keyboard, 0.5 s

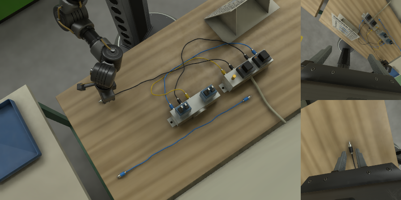R -282 1073 302, -23 97 -11, -43 0 90, 28. L 268 540 642, 0 100 0, -49 0 -87, 110. Base. Camera 1111, -8 96 26, 100 8 0

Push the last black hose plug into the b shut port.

R> a3 f5 s2
